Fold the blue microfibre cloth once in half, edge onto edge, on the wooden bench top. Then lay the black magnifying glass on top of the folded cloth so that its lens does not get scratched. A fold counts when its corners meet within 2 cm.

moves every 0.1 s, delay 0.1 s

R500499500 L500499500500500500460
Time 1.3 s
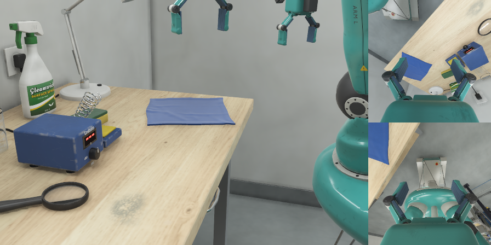C521 R581544533500600500588500548096e648477508 L510526456500600500412500453096e567471412

R501499500 L500501502500501500460
R503499500 L499504506500502500460
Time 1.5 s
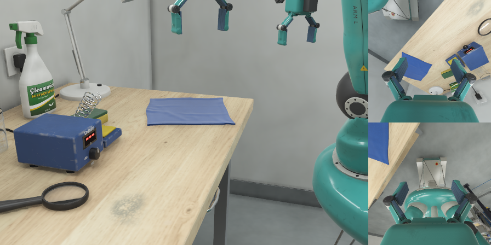C521 R581544533500600500588500548096e648477508 L510526457500600500412500453096e566471412

R507499500 L499510514500503500500
R511499500 L498517523500505500500
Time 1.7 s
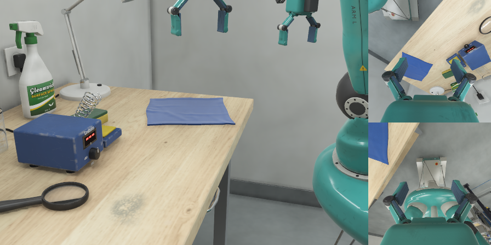C521 R582544533500600500588500548096e649477508 L510528458500600500411500454096e566471412

R513498501 L497524532500507500500
R514498502 L496530540500509500500
